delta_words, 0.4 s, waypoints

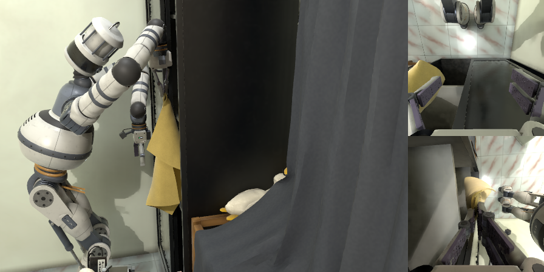R -156 335 1595, 7 100 0, -98 7 -20, 4. L -285 683 1781, 0 100 0, -25 0 97, 120. Camera 1406, 0 31 95, 100 1 0

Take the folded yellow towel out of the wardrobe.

R left 2 up 2 tipnear 2 ccw 17 tipright 1 close 4 L right 0 tipaway 0
